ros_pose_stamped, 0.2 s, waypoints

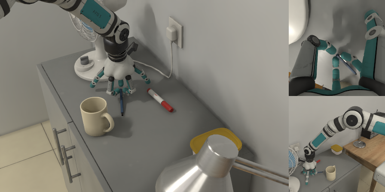R 632 371 20, 6 14 -99, -37 -92 -15, 18, tips 0 -16 129, 92 -30 144, 12 12 131, -12 12 131, -98 -32 141. Camera 236 -695 846, 33 73 -60, 90 -44 -5
pose: {position: {x: 0.6325, y: 0.3707, z: 0.0196}, orientation: {x: -0.979, y: 0.188, z: -0.017, w: 0.075}}
gripper: {position: 0.0178}
thumb: {thumb_x: 0.0000, thumb_y: -0.0159, thumb_z: 0.1294}
index: {index_x: 0.0918, index_y: -0.0297, index_z: 0.1437}
middle: {middle_x: 0.0124, middle_y: 0.0124, middle_z: 0.1310}
ring: {ring_x: -0.0124, ring_y: 0.0121, ring_z: 0.1313}
little: {little_x: -0.0980, little_y: -0.0321, little_z: 0.1407}

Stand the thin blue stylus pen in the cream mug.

pose: {position: {x: 0.6302, y: 0.3667, z: 0.0443}, orientation: {x: -0.979, y: 0.185, z: -0.011, w: 0.083}}
gripper: {position: 0.0023}
thumb: {thumb_x: 0.0000, thumb_y: -0.0156, thumb_z: 0.1298}
index: {index_x: 0.0897, index_y: -0.0296, index_z: 0.1445}
middle: {middle_x: 0.0074, middle_y: 0.0104, middle_z: 0.1290}
ring: {ring_x: -0.0074, ring_y: 0.0101, ring_z: 0.1293}
little: {little_x: -0.0930, little_y: -0.0301, little_z: 0.1437}
